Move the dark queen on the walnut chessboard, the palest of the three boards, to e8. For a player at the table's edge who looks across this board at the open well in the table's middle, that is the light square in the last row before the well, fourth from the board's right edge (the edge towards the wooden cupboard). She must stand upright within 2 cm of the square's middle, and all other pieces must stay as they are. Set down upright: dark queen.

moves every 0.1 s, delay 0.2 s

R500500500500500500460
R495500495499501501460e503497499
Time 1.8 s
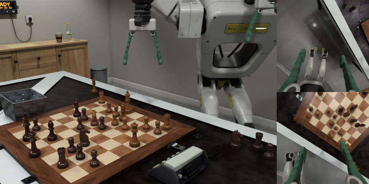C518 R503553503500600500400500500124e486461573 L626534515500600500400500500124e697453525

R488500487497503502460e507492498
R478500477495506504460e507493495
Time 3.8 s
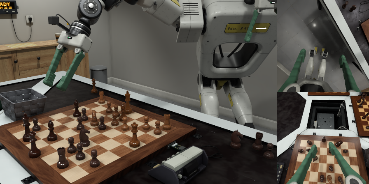C518 R432556432460579453419494558044e494483536 L626534515500600500400500500124e697453525

R483504482491505502500
R490502490494503501500
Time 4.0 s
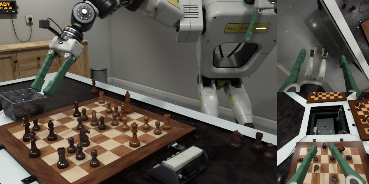C518 R426557426457574449422497562044e495489532 L626534515500600500400500500124e697453525

R496501495
hold
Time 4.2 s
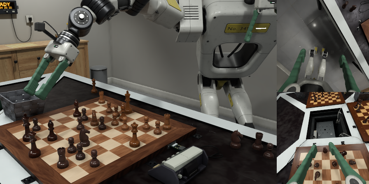C518 R424558423455572447423499564044e495491531 L626534515500600500400500500124e697453525

R500500500
hold
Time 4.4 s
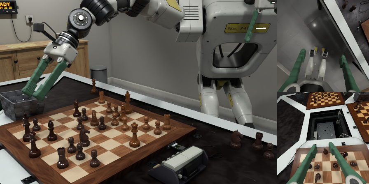C518 R424558423455571446424500565044e495492531 L626534515500600500400500500124e697453525

R500503500 L500503500
R500512500e496512501 L500511499e500510497
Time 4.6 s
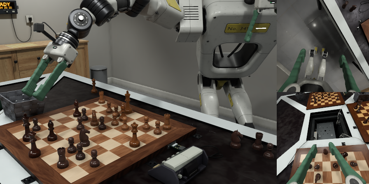C518 R424558423455571446424500564044e495492531 L626534515500600500400500500124e697453525

R500521500e493522501 L500519499e500519495
R499527499e493526501 L500525499501500500500e501524493
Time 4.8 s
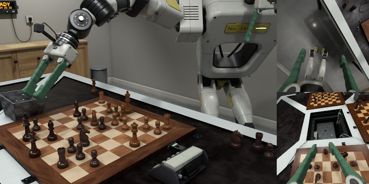C518 R424560423455571446424500565044e494494531 L626536515500600500400500500124e697455524

R499525498e493523501 L500526499e502525492
R500523500e493522502 L500527499e502526491
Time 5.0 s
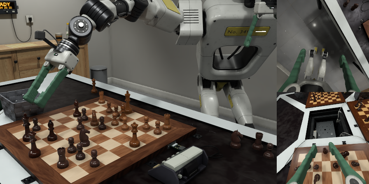C518 R424566423455571446424500565044e492500531 L626541515500600501400500500124e698460522

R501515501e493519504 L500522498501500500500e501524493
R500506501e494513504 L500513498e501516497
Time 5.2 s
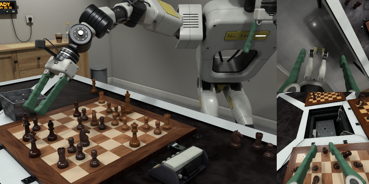C518 R424571423455571446424500564044e491505532 L626548514500600501400500500124e698466520

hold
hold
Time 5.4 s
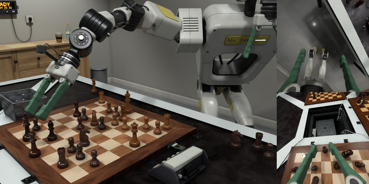C518 R424573423455571446424500564044e489508533 L626551514500600502400500500124e698470520

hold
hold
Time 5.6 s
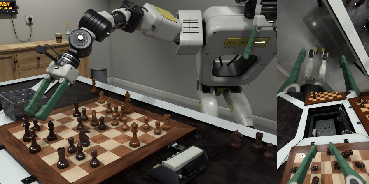C518 R424572423455571446423500564044e489508533 L626550514500600502400500500124e698470520

R499501501500501500500
R498501507500503500500
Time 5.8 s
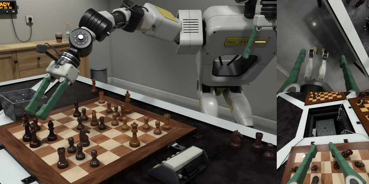C518 R424573423455571446424500564044e489508533 L626551514500600502400500500124e698470520

R496500516500506500500
R493500523500508500500
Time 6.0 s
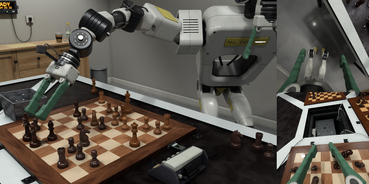C518 R423573424454571447425500566044e489508534 L626551514500600502400500500124e698470520

R493500525500508500500
R493501521500508500500
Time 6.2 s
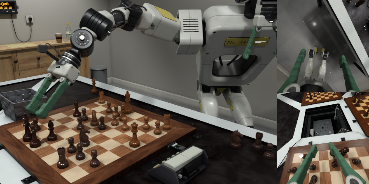C518 R422573429450571450429500570044e486507537 L626551514500600502400500500124e698470520

R496501514500507501500
R498501507500505501500
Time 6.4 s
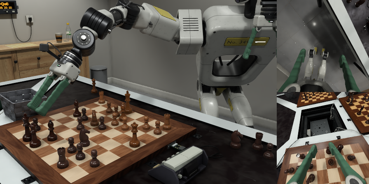C518 R421573433448571452432500573044e485506539 L626551514500600502400500500124e698470520

R499500502500502500500
hold
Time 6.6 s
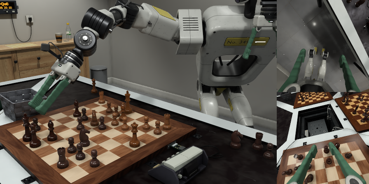C518 R420573436445570454436500577044e484506541 L626551514500600502400500500124e698470520

hold
hold
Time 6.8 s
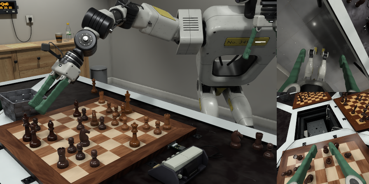C518 R420573436445570455436500577044e484505541 L626551514500600502400500500124e698470520

hold
hold
R501501500
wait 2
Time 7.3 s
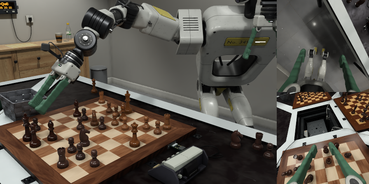C518 R420573436445570455436500577044e484505541 L626551514500600502400500500124e698470520

hold
R504492505500500500516
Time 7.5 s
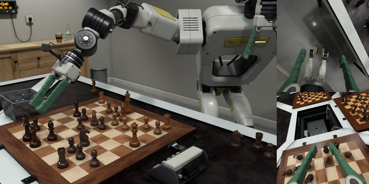C518 R420573436445570455436500577044e484506541 L626551514500600502400500500124e698470520

R509483512
R514473517
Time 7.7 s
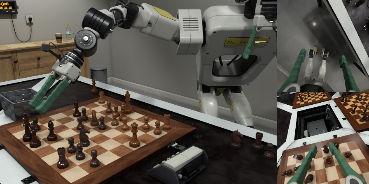C518 R421572437445570455436500577045e484505542 L626551514500600502400500500124e698470520

R516471520
R514476516
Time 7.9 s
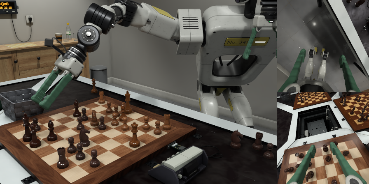C518 R424567440445570455436500577060e482502547 L626551514500600502400500500124e698470520

R509485511
R503493505
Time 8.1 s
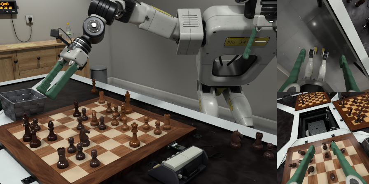C518 R427561444445570454436500577060e480499552 L626551514500600502400500500124e698470520

hold
R500500500
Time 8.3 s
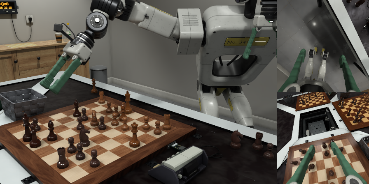C518 R428559445445570454436500577060e480498553 L626551514500600502400500500124e698470520

hold
hold
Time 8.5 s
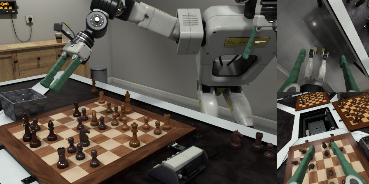C518 R428559445445570455436500577060e480498553 L626551514500600502400500500124e698470520

hold
hold
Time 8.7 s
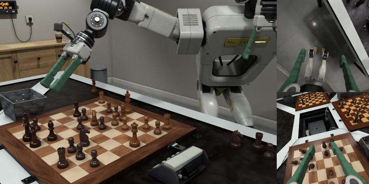C518 R428559445445570455436500577060e480498553 L626551514500600502400500500124e698470520

hold
hold
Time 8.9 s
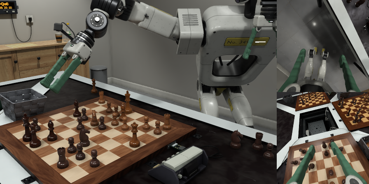C518 R428559445445570455436500577060e480498553 L626551514500600502400500500124e698470520

hold
hold
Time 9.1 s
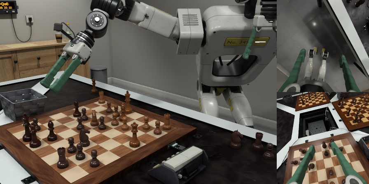C518 R428559445445570455436500577060e480498553 L626551514500600502400500500124e698470520

done
